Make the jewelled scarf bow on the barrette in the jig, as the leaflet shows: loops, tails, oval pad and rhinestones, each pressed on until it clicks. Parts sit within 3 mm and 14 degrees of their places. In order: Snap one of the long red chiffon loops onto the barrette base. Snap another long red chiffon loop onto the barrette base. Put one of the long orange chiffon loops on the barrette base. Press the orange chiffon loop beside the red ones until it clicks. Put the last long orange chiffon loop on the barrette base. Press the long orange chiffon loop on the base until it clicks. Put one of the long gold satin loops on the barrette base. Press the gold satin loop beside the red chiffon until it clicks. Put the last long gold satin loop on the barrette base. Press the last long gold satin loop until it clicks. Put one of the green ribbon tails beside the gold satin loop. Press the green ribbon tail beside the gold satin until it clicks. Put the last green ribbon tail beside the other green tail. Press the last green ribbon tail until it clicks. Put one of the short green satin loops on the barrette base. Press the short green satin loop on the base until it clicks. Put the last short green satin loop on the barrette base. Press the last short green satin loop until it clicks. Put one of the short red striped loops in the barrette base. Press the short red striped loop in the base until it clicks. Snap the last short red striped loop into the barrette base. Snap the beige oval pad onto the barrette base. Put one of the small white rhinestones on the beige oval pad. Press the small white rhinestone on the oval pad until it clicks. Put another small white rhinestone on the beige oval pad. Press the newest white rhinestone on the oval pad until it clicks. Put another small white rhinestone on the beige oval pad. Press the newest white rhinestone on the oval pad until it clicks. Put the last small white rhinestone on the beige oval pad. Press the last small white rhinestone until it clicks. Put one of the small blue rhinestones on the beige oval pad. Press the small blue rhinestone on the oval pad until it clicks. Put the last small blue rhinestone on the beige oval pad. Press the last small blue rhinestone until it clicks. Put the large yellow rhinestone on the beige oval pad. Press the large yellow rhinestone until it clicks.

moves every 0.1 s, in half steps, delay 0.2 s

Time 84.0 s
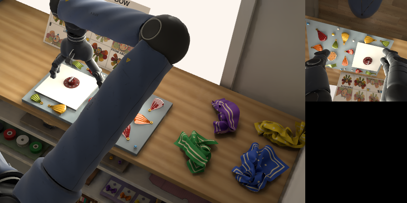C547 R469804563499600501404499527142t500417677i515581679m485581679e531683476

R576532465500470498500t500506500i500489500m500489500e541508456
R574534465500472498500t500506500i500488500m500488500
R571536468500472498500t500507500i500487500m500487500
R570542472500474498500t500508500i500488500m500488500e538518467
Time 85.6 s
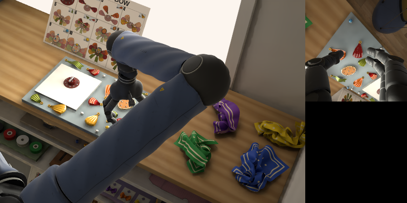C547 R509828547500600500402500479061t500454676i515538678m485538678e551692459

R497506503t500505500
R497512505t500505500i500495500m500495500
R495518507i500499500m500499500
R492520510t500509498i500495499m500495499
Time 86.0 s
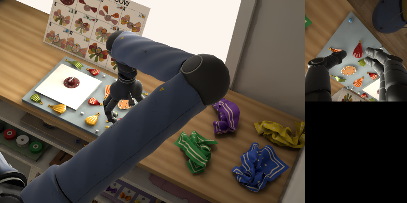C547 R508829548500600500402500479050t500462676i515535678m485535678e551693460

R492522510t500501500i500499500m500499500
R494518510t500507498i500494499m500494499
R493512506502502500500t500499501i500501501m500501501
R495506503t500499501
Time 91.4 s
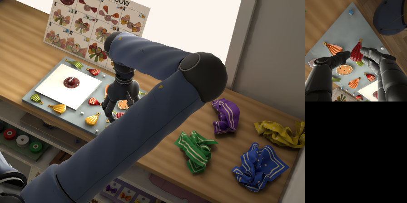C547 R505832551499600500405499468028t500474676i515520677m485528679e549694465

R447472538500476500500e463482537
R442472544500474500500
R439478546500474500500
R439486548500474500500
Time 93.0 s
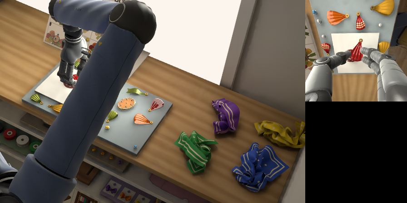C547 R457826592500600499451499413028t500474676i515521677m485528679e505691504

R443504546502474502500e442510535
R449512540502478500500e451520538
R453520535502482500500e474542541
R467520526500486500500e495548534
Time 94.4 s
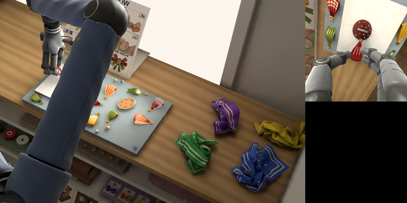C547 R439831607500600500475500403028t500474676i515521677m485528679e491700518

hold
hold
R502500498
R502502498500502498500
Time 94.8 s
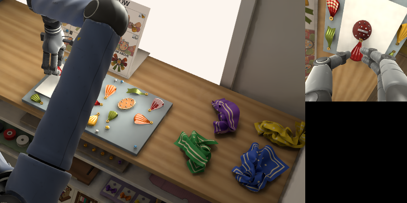C547 R439831607500600500475500403028t500474676i515521677m485528678e491700518

R502506500497504497500
R500508500497504497500e493522516
R500510500497502497500e502528516
R502510500497502497500e501526514
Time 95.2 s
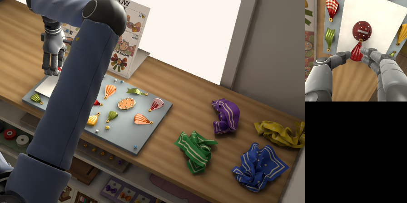C547 R440832607502600498473499404028t500474676i515521677m485528678e490702519

R500506500499502496500
R498506498
R498504498
R500504498
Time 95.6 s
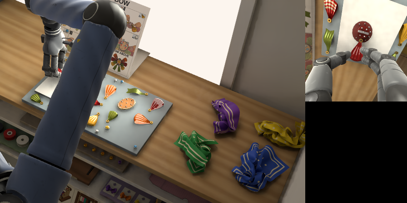C547 R440835607504600497472498404028t500474676i515521677m485528678e490705521

hold
hold
hold
hold
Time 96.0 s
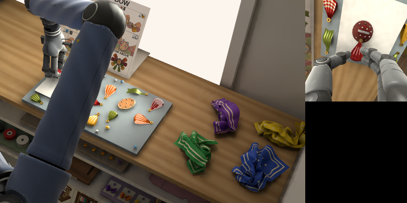C547 R440835607504600497472498404028t500474676i515521677m485528678e490706521

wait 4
R500500498
hold
R500502498
R500502498
R499502496
R499502496
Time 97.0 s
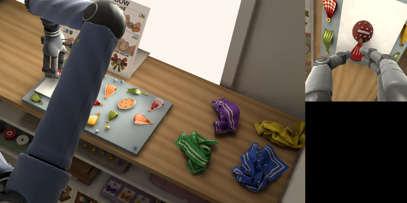C547 R440836607504600497472498404028t500474676i515520677m485528678e490706522

R500502498
R502502498
hold
hold
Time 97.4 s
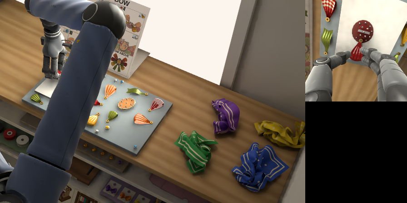C547 R440837607504600497472498404027t500474676i515520677m485528678e490707522

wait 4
R500500498
R500502498
R500504498
hold
R500504498
hold
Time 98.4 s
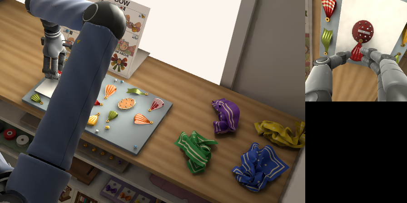C547 R440837607504600497472498404027t500474676i515520677m485527678e490707522

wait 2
Ri500500501m500485495
R499502496
R499498496
R500496498
R500496498
R497494497t500506499i500503501m500490497
R497494497t500502500i500501500m500493499
R498494498
Rt500503499i500498499
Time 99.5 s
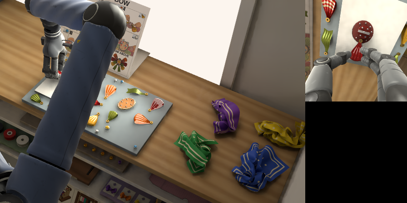C547 R440836607504600497472498404025t500475676i515521678m485525677e490706522

Rt500504499
Rt500505499
Rt500504499
hold
Rt500503499i500499500
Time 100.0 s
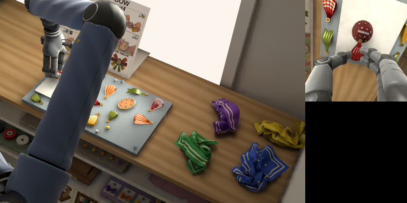C547 R440836607504600497472498404022t500477676i515519677m485524678e490706522

hold
R500498498t500498500i500504501m500501500
R500496498t500490501i500512501m500507501
R500494498t500485501i500516501m500512501
R500492498t500487501i500513501m500512501
R500492498i500508500m500507500
hold
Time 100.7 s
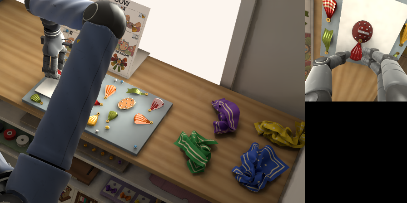C547 R440835607504600497472498404042t500467676i515531678m485531678e490706521

hold
hold
R502480498
R507462494500502500500
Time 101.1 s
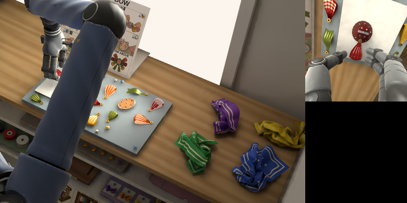C547 R440835607504600497472498404052t500462677i515537678m485536678e490706521

R524448488500510500500
R543446482500520502500
R561464478502530502500
R568486475502534500500
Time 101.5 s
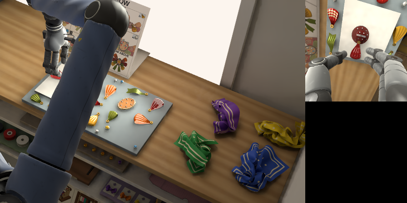C547 R445826605503600497465498406052t500462677i515537678m485536678e495701517

R566498473500536500500
R564498475500536500500
R564498473500536500500
R566496473500536500500
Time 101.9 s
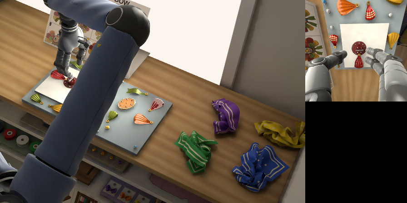C547 R460824600502600498442499419052t500462677i515537678m485536678e509702510

R566496473502536500500e556508467
R566498473502536500500
R566498475500536500500
R564498475500536502500
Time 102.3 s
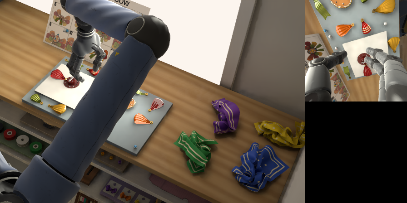C547 R474824595501600499422500438052t500462677i515537678m485536678e522703503

R564498475500536500500
R564496475500536500500
R564496475502536500500e546508465
R566496475502536500500
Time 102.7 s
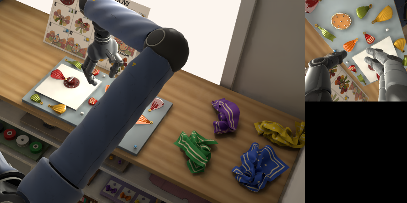C547 R489824590500600499408499461052t500462677i515537678m485536678e534706495

R566496475500536500500
R564498475500536500500
R567500479502536500500
R570504482500536500500e525498466
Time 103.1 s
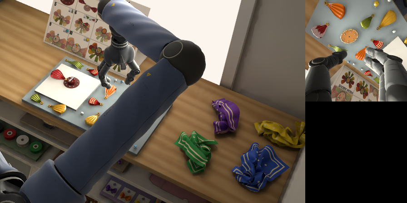C547 R504824584499600500401499488052t500462677i515537678m485536678e544708486

R572510484500536500500e512486473
R573514488500534498500
R577518489500536498500
R576520491500536500500
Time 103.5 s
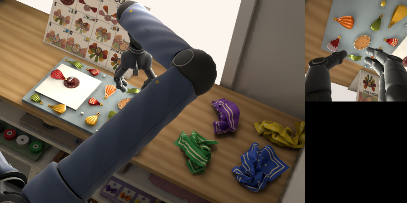C547 R520826581499600501401499515052t500462677i515537678m485536678e549708479

R566518493500530500500
R554514496500524498500e516518490
R534508498502518498500
R518502498502510498500
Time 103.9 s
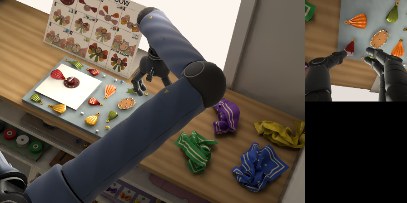C547 R535830579499600501407499537052t500462677i515537678m485536678e555713475

R506500499500504498500
hold
hold
R496498501500500500500
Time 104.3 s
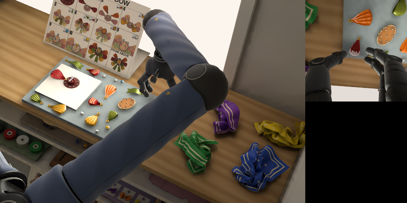C547 R538831579500600501409499541052t500462677i515537678m485536678e555714474

hold
hold
R498498498
hold
R496498501
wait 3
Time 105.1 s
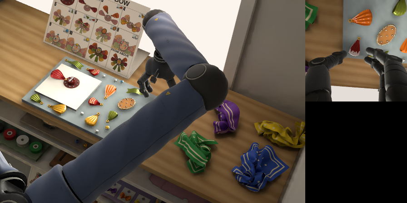C547 R538831579500600501409499541052t500462677i515537678m485536678e555714475

R498500500500496500500
R498504502500490500500
R501512504500482500500
R505516505500476500500
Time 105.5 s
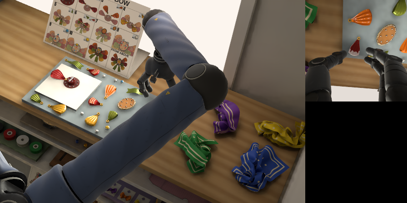C547 R538832579500600501408499539052t500462677i515537678m485536678e555714475

R507518505500476500500
R505518505500480500500
R501518504500488498500
R497518503500494498500
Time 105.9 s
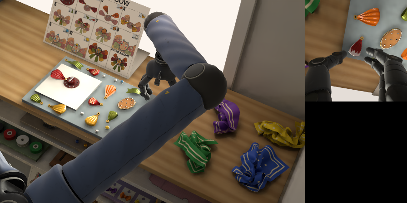C547 R539836580499600501403499524052t500462677i515537678m485536678e555716476

R496516501e499510506
R498512498
R498506500
R498502500
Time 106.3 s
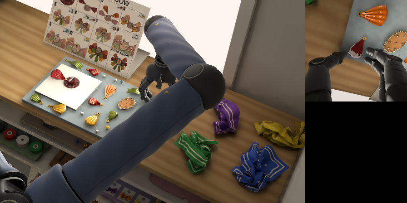C547 R540840581500600500402500520052t500462677i515537678m485536678e555717478

hold
R498500500m500501500
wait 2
R496498501t500505500i500495500m500495500
R496494501
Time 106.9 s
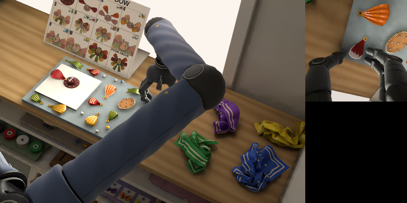C547 R540840581499600501402499520052t500462677i515537678m485536678e555717478

Rt500505500i500495500
Rt500505500i500495500m500495500
Rt500505500i500495500m500495500
Rt500505500i500495500m500495500
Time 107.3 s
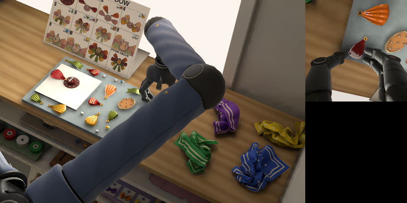C547 R539840581500600500402499520041t500468677i515531678m485531678e555717478

Rt500500499i500501500m500495500
Rt500499500i500501500m500495500
Rm500495500
Rm500495500
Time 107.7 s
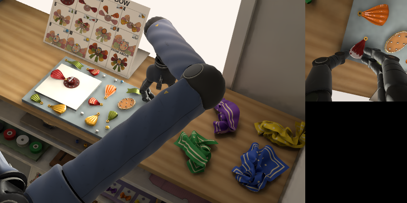C547 R539840581500600500402499520037t500469677i515531678m485525678e555717478

R498496500m500495500
R498492500t500504499i500497499m500498499
R498486500t500507498i500494499m500497499
R498478500t500508498i500494499m500498499
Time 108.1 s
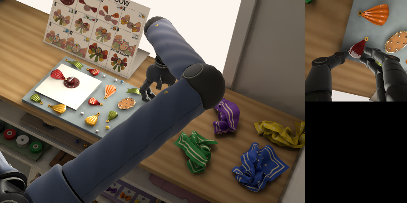C547 R540840581500600500402500520034t500469677i515531678m485520678e555717478

R498470500t500504500i500496500m500496500
R496470501t500502501i500496501m500497501
R496478499t500502501i500496501m500497501
R498486498t500503500i500496500m500496500
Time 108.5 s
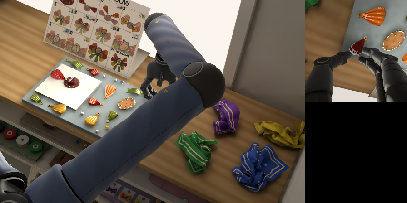C547 R540834581500600501402499520023t500476676i515525678m485517678e554714477

R500490500t500504500i500494500m500495500
R498494500t500504500i500494500m500495500
Rt500504500i500495500m500495500
Rt500504501i500494500m500495500
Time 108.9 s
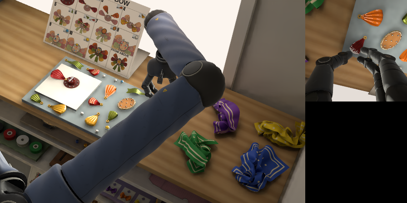C547 R540833581500600501402499520013t500480676i515519678m485512678e554713476

Rt500504501i500494500m500496500
Rt500504500i500494500m500497500
Rt500506500i500494500
Rt500498500i500503500m500508500
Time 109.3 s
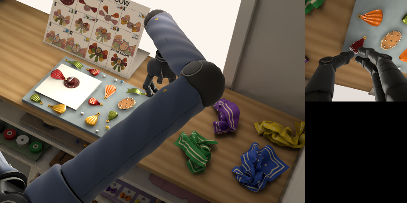C547 R540833581500600500402500520003t500485677i515513678m485507678e554713476

R496498499500506500500t500488500i500513500m500517500
R496498499500512500500t500479500i500521500m500525500
R497502497500518500500t500480500i500521500m500522500
R497504497500524500500e506510501
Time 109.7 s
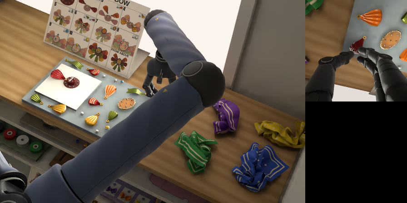C547 R539833581500600500403499524023t500476677i515521678m485521678e554714476

R497504497500528500500
R497502497500528500500
R497504497500528500500
R497502497500528500500
